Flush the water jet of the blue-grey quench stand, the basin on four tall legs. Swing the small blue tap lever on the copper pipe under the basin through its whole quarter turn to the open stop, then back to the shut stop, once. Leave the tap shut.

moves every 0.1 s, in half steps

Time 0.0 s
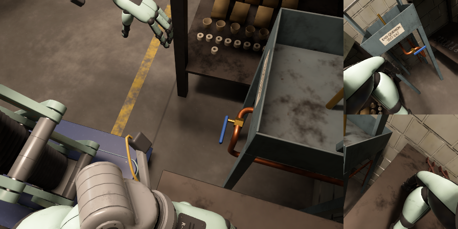C564 R505621255500600500596500471096t515488623i521606624m504606625r487607622e420608217 L475637371500600500404500529096t515512623i521394624m504394625r487393622e400622435

R496498501 L497498503
R498498501 Le520482509
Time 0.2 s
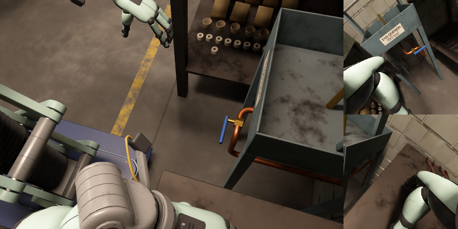C564 R505621255500600500596500471096t515488623i521606624m504606625r487607622e420608217 L475636371500600500404500529096t515512623i521394624m504394625r487393622e400622435

Le523458524
Le525442533
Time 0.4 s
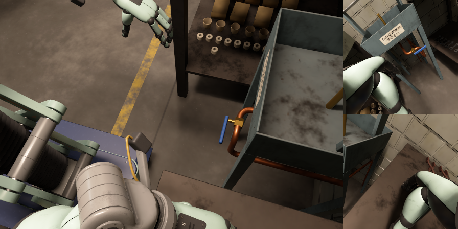C564 R505621255500600500596500471096t515488623i521606624m504606625r487607622e420608217 L475636371500600501404500529096t515512623i521394624m504394625r487393622e401618438

L495500503e525434533
Le525432531
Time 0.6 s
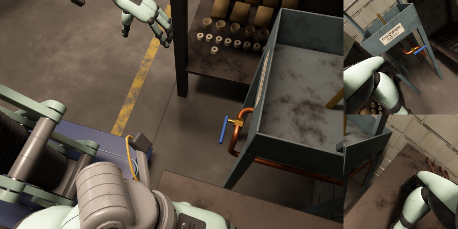C564 R505621255500600500596500471096t515488623i521606624m504606625r487607622e420608217 L475637371500600501404500529096t515512623i521394624m504394625r487393622e401612441

Le528432528
Le529432524
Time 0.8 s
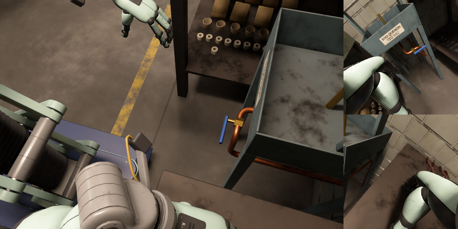C564 R505621255500600500596500471096t515488623i521606624m504606625r487607622e420608217 L475637371500600501404500529096t515512623i521394624m504394625r487393622e402606444

L500502498499500496500t500498501i500502501m500503500r500503500e531442516
L515510487497498487500t500494501i500506501m500506500r500506500e533466506
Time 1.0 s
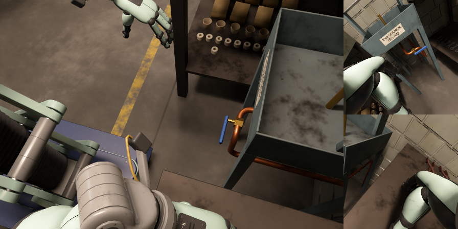C564 R505621255500600500596500471096t515488623i521606624m504606625r487607622e420608217 L476637370503600500404502529096t515511623i521395625m504395625r487395622e403601446

L525522473495496478500t500491501i500509501m500509500r500509500e539496493
L534530461493494469500t500490501i500510500m500511500r500510500e538528479
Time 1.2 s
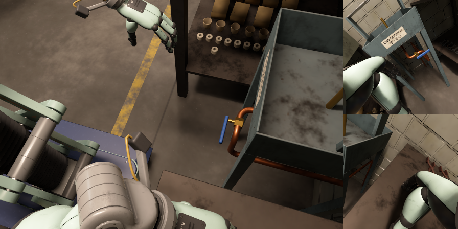C564 R505621255500600500596500471096t515488623i521606624m504606625r487607622e420608217 L480640366512599499404512527088t515505624i521402626m504401625r488401622e405601446

L535534449493494463500t500489500i500510500m500511500r500511500e528574460
L533532442493494461500t500489500i500510500m500511500r500511500
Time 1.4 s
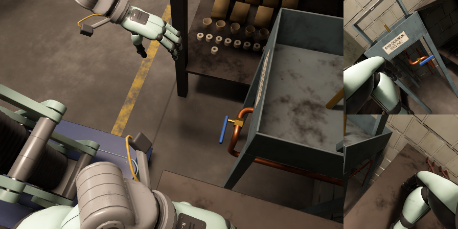C564 R505621255500600500596500471096t515488623i521606624m504606625r487607622e420608217 L485644360525597497406525524075t515498625i521409625m504408625r488408622e407607443

L528532437493494463500t500489500i500511500m500511500r500511500
L526534434493494463500t500489500i500511500m500511500r500511500
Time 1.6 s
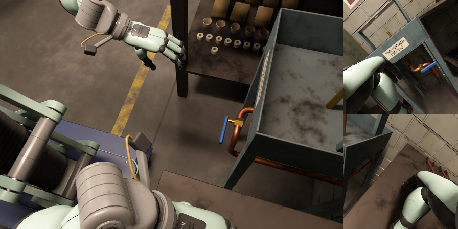C564 R505621255500600500596500471096t515488623i521606624m504606625r487607622e420608217 L489647353537593495410538521062t515492625i521415625m504415625r488414622e406620436

L526534434493494463500t500489500i500511500m500511500r500511500
L526534436493494463500t500490500i500511500m500511500r500511500
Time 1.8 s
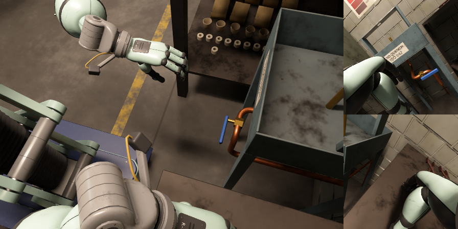C564 R505621255500600500596500471096t515488623i521606624m504606625r487607622e420608217 L492651346550587494415550518048t515485625i521422625m504422625r488421622e403632427

L524534436493494463500t500492500i500505500m500505500r500505500
L524534436493492461500t500498500i500504500m500504500r500504500e470576396
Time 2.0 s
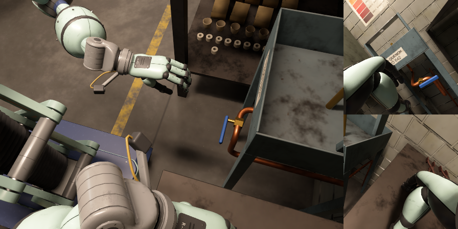C564 R505621255500600500596500471096t515488623i521606624m504606625r487607622e420608217 L496654340561579493422561515039t515480625i521426625m504426625r488425622e398641417

L526534436493492461500t500498500
L528534437493494463500t500498500i500504500m500502500
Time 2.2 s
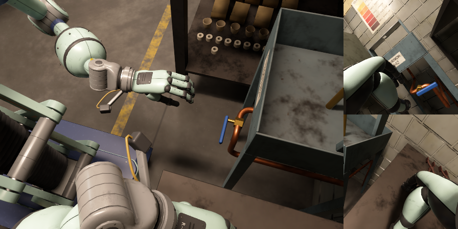C564 R505621255500600500596500471096t515488623i521606624m504606625r487607622e420608217 L499658333571570493431572511038t515480625i521427625m504427625r488426622e394648406

L528536437493494463500t499500500i500501500e493546393
L530538437493494463500t500499500e529528415
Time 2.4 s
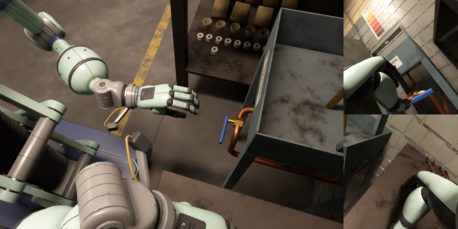C564 R505621255500600500596500471096t515488623i521606624m504606625r487607622e420608217 L503662326580560493441580507036t515479625i521429625m504428625r488427622e392653395

L530536444494494466500e558512438
L530528460495496472500i500499500e563504454
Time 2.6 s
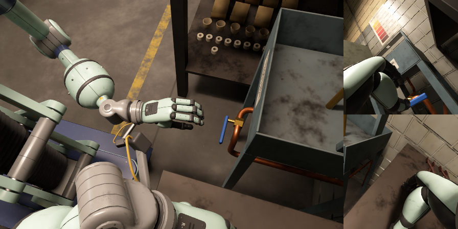C564 R505621255500600500596500471096t515488623i521606624m504606625r487607622e420608217 L506666320587550494451587505036t515479625i521428625m504428625r488427622e396654389

L522518477497498481500
L510506492499498489500
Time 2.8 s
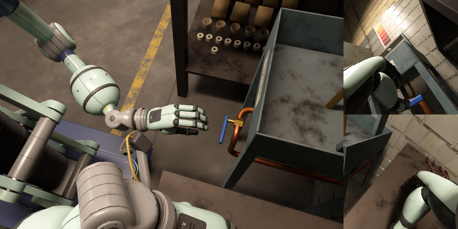C564 R505621255500600500596500471096t515488623i521606624m504606625r487607622e420608217 L509667318590544494456590503036t515479625i521428625m504428625r488427622e401654386

hold
L498498501
hold
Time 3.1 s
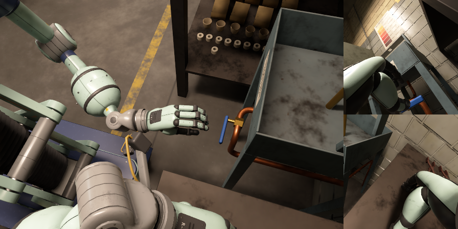C564 R505621255500600500596500471096t515488623i521606624m504606625r487607622e420608217 L509667318590544494457590503036t515479625i521428625m504428625r488427622e401654385

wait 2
L498496501
hold
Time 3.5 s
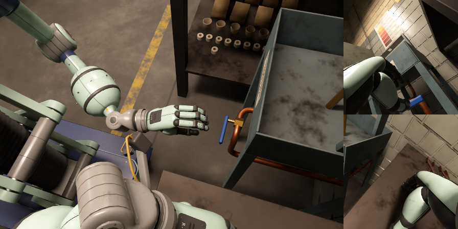C564 R505621255500600500596500471096t515488623i521606624m504606625r487607622e420608217 L509667318590544494457590503036t515479625i521428625m504428625r488427622e401654385

hold
L498498501
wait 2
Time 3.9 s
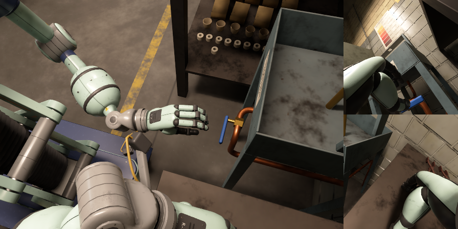C564 R505621255500600500596500471096t515488623i521606624m504606625r487607622e420608217 L509667318590544494457590503036t515479625i521428625m504428625r488427622e401654385

L519510498
L546524497500502500500t500498500i500501500m500501500r500501500
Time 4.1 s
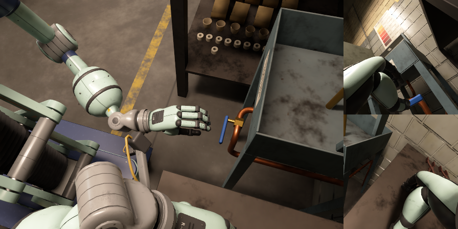C564 R505621255500600500596500471096t515488623i521606624m504606625r487607622e420608217 L512668318590543494457590503036t515479625i521428625m504428625r488427622e402654385

L561528494t500497500i500502500r500503500
L561528494t500493498i500504499m500502499r500507500
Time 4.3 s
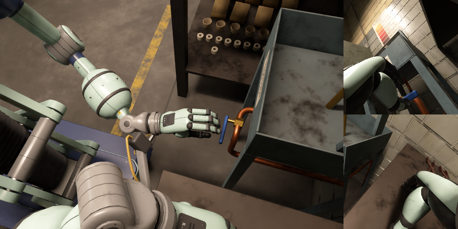C564 R505621255500600500596500471096t515488623i521606624m504606625r487607622e420608217 L519672317590543494457590503033t515477625i521429625m504429625r488429622e408654382

L548522495t500498500i500502500m500502500r500502500
L535516498t500496500i500505500m500505500r500503500
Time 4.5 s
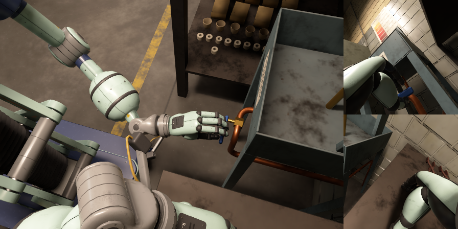C564 R505621255500600500596500471096t515488623i521606624m504606625r487607622e420608217 L524675317590543494457590503029t515474624i521431625m504430625r488431622e413653379

L519508498r500505500
L506500499t500496500i500505500m500505500r500505500
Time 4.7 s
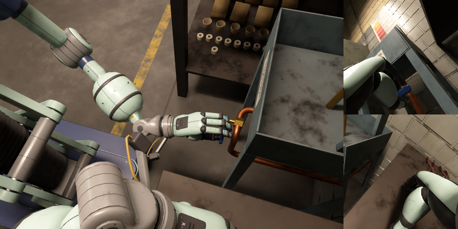C564 R505621255500600500596500471096t515488623i521606624m504606625r487607622e420608217 L526675317590544494457590503024t515473624i521434625m504433625r488434622e415652378

Lt500496500i500505500m500505500r500505500
Lt500496500i500505500m500505500r500505500
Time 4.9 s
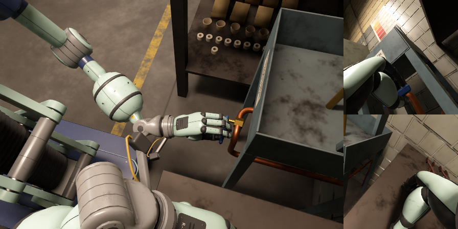C564 R505621255500600500596500471096t515488623i521606624m504606625r487607622e420608217 L526675316590544494456590503020t515471624i521437625m504436625r488437622e415652378

Lt500501500i500505500m500505500r500505500
Li500505500m500505500r500505500
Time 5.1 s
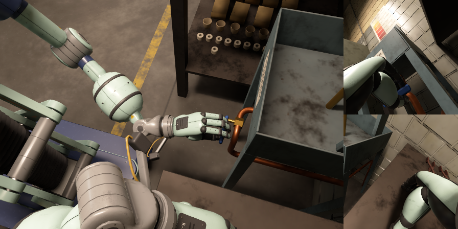C564 R505621255500600500596500471096t515488623i521606624m504606625r487607622e420608217 L526675317590544494456590503017t515472625i521440625m504439625r488440622e415652378

Li500505500m500505500r500505500
Li500505500m500505500r500501500
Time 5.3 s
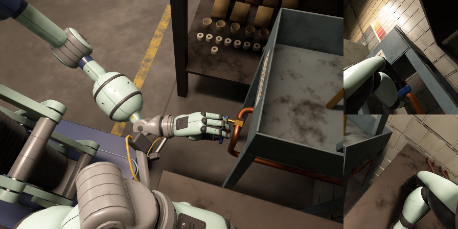C564 R505621255500600500596500471096t515488623i521606624m504606625r487607622e420608217 L526675317590544494457590503016t515473624i521443626m504442625r487442622e415652378

L498498501498500500500i500505500m500505500
L497492503486500505500i500506500m500500499
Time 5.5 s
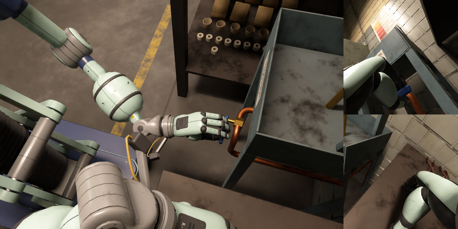C564 R505621255500600500596500471096t515488623i521606624m504606625r487607622e420608217 L526675317590544493456590502014t515473625i521446626m504443626r487441622e415652378

L499484506471500509500t500495499i500502499m500501499r500502499
L500476508455500514500t501488497i500504497m500503498
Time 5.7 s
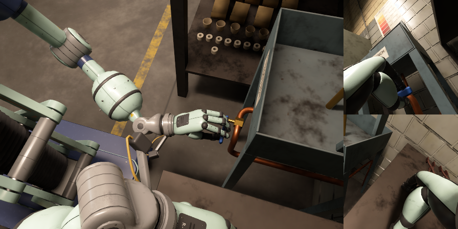C564 R505621255500600500596500471096t515488623i521606624m504606625r487607622e420608217 L526674317588546487452587491014t515475625i521448625m504443625r487442622e414652378

L501468513445500515500t502480495i499506497m500504499
L502468517440500516500t502479494i499507497m500505498r500502499
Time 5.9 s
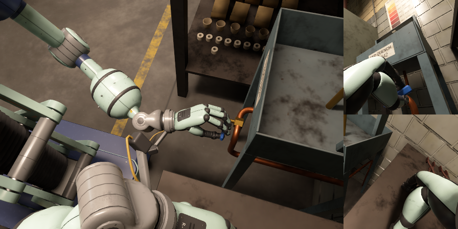C564 R505621255500600500596500471096t515488623i521606624m504606625r487607622e420608217 L526671318585548477447580473011t516471624i521447625m504443625r487442622e413653379

L502470519438498518500t501482495r500503499
L502472523438498518500i500509496m500506497
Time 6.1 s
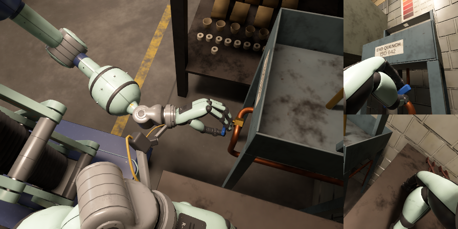C564 R505621255500600500596500471096t515488623i521606624m504606625r487607622e420608217 L527668319582547466442568455010t515470624i520447625m504443625r487442621e411653379

L504474526438500518500r501503499
L503476528438500518500
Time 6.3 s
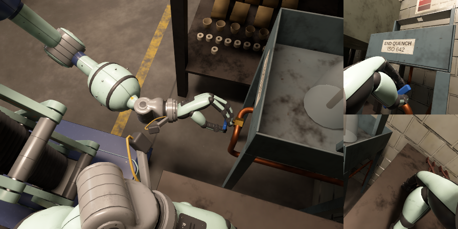C564 R505621255500600500596500471096t515488623i521606624m504606625r487607622e420608217 L527666322579543456438552441009t515470624i521448625m504444625r487443621e409654380

L503480530438500518500
L505484530438500518500
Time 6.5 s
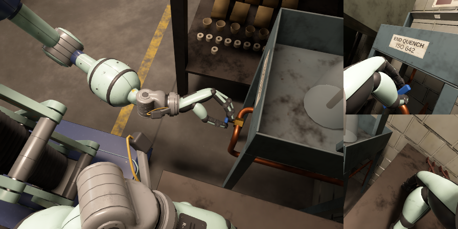C564 R505621255500600500596500471096t515488623i521606624m504606625r487607622e420608217 L528664324576537446435533431009t515470624i521448625m503444625r488443621e407654380

L505486530440500516500e507498506
L503488530447500514500e510496509
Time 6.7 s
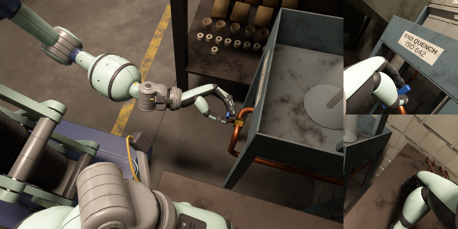C564 R505621255500600500596500471096t515488623i521606624m504606625r487607622e420608217 L529663327574529439434513426009t514470624i521448625m503444625r488443621e406654382

L503492528453498513500e510496509
L501494523460500511500
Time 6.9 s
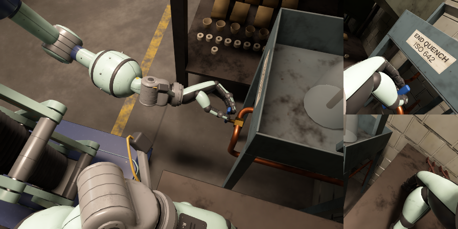C564 R505621255500600500596500471096t515488623i521606624m504606625r487607622e420608217 L530663329573522435434497425009t514470624i521448625m503444625r488443621e406654383

L499494520469500509500
R496496501 L500494516478500507500
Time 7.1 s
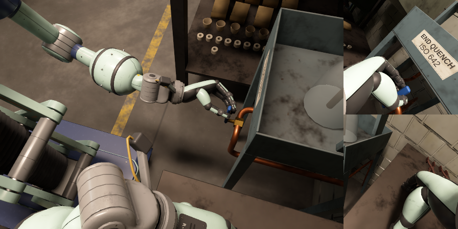C564 R505621254500600500596500471096t515488623i521606624m504606625r487607622e420608217 L530663330572517432434488426010t512471624i521448624m503444625r488442621e406654384

L500494518483498504500t505483495i499507497r500502499
L498494516489498501500
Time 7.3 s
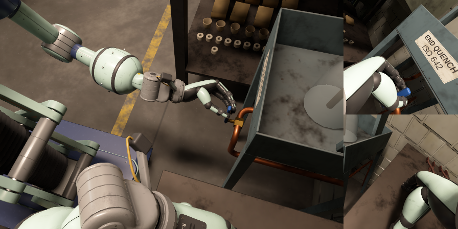C564 R505621254500600500596500471096t515488623i521606624m504606625r487607622e420608217 L530663330572514432434482427011t511473624i521450624m504445625r488442621e406654384

Lt508479494i499504498m501504498r500501500
hold
hold
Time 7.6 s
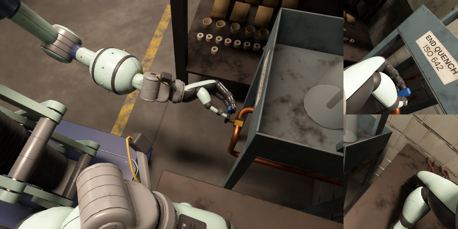C564 R505621254500600500596500471096t515488623i521606624m504606625r487607622e420608217 L530663330572514432434482427011t511473624i521449624m504444625r488442621e405654384

L495492505520500495500
L493490494540500489500t509479494r500502499e518496492
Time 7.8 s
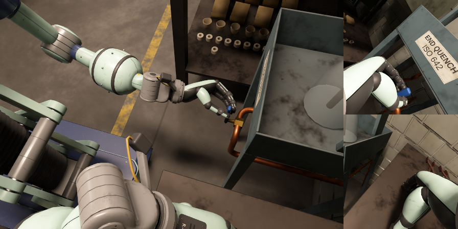C564 R505621254500600500596500471096t515488623i521606624m504606625r487607622e420608217 L530663330572517433434486426011t512472624i521448624m504444625r488442621e405654383

L490492483553500484500e520498486
L486494474563500480500t507483495i499508497m500506497r500503499e519500480
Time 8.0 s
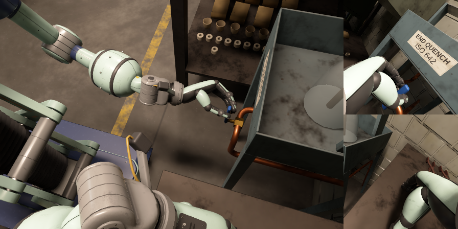C564 R505621255500600500596500471096t515488623i521606624m504606625r487607622e420608217 L530663329573525437434504425008t516467623i521446625m504444625r487443621e406654383

L484500465569500480500t504487496i499511496m500507497r500502499e518500476
L482506463573502479500e521498474
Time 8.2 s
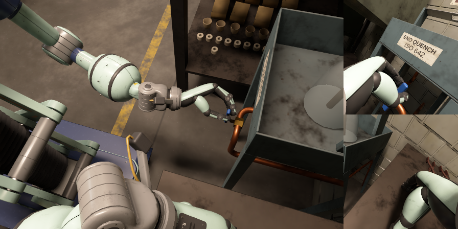C564 R505621255500600500596500471096t515488623i521606624m504606625r487607622e420608217 L529663326576534444435526428006t518465623i520445625m504444625r487443621e407654381

L482512463573502479500t501489496e522498477
L484518465573500479500e526498480
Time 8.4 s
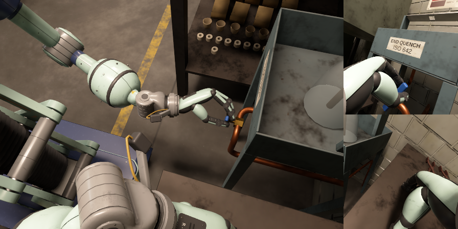C564 R505621255500600500596500471096t515488623i521606624m504606625r487607622e420608217 L528665323578542454438549439006t518465623i520445625m504444625r487443621e408654380

L485524469573500479500
L486530474573500479500t500489496
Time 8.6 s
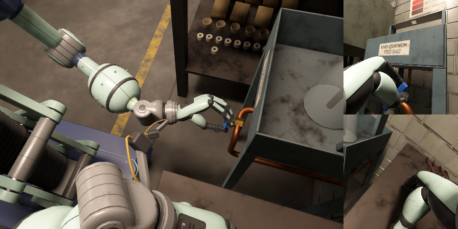C564 R505621254500600500596500471096t515488623i521606624m504606625r487607622e420608217 L527667320582546466443568454005t518465623i520446625m504445625r487443621e410654379

L487534478571500480500
L488536483569500480500t499490497
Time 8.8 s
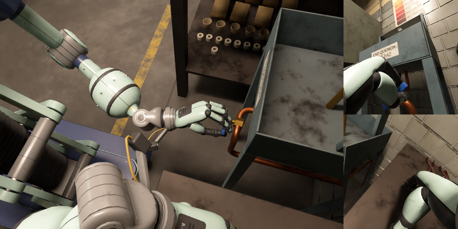C564 R505621254500600500596500471096t515488623i521606624m504606625r487607622e420608217 L527670318585547478448581473005t518465623i520446625m504445625r487442621e412653378

L490534489562500482500
L493532496555500485500
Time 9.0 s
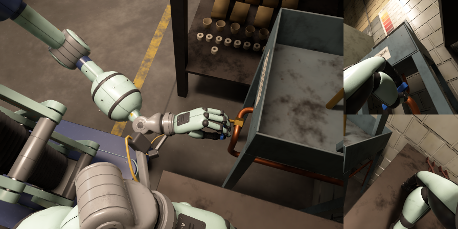C564 R505621254500600500596500471096t515488623i521606624m504606625r487607622e420608217 L526673316588545488454588493005t518465623i520446625m504445625r487442621e414653377

L494528501547500487500t498490497
L493524502537500491500
